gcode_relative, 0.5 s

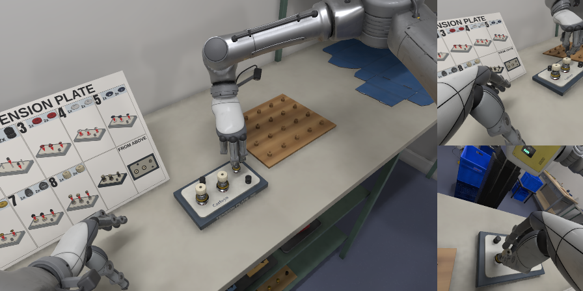R 560 -208 84, -2 0 -100, -80 59 1, 9, tips 16 38 134, 26 64 135, 6 63 135, -11 46 62. L 532 128 78, -6 -46 -89, -91 40 -15, 104, tips 9 10 133, 25 -112 135, 6 -113 135, -11 -113 131. Base. Camera 189 160 601, 56 -47 -68, -67 -74 -4

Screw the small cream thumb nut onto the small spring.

T1 G91 G1 X0.6 Y-0.2 Z0.6 A0.0 B0.2 C-19.9 S0.0
T1 M100 (thumb) -0.9 -0.1 -0.2
